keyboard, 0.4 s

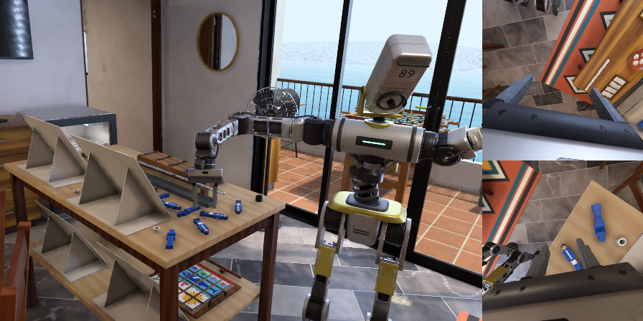R -95 493 1126, 3 96 -29, -100 1 -9, 52. L 657 321 806, 0 100 0, 91 0 -42, 110. Base. Camera 610, 1 29 96, 100 -5 0

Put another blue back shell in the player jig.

R> a80 f29 s27 q1
